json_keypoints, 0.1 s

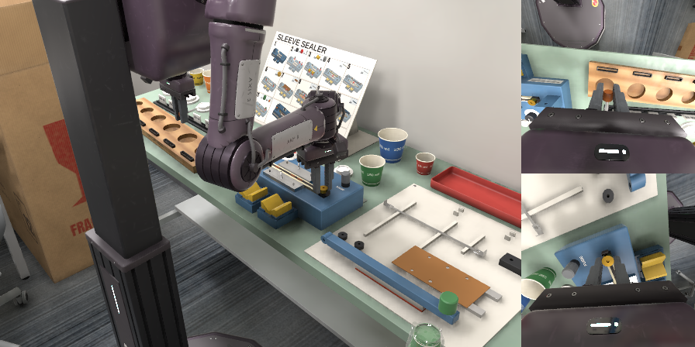R 327 -157 82, 0 0 -100, -95 31 0, 21. L 248 296 151, 0 0 -100, 5 100 0, 17. Base. Camera -479 -870 779, 56 65 -52, 73 -68 -6
{"right": {"points": [327.0, -156.5, 201.5, 346.7, -163.2, 81.6, 307.8, -150.4, 81.5]}, "left": {"points": [248.9, 296.1, 270.6, 249.5, 313.9, 150.5, 247.5, 277.3, 150.7]}, "base": [0.0, 0.0, 0.000]}

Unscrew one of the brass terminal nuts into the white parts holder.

{"right": {"points": [324.9, -156.2, 200.2, 335.1, -156.4, 80.2, 315.1, -156.5, 80.1]}, "left": {"points": [248.9, 296.4, 270.6, 249.0, 305.8, 150.6, 247.9, 285.8, 150.7]}}
